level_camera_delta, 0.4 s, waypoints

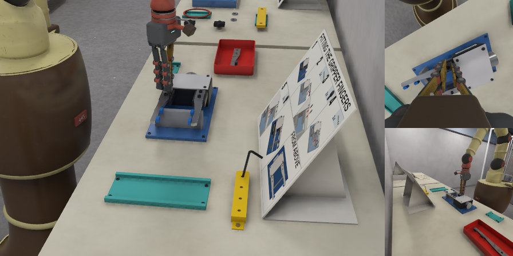R -78 599 1284, 0 100 0, 52 0 86, 14. Base. Camera 691, -1 50 86, 100 1 0

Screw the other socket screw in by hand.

R498500499500500500500 B500500500
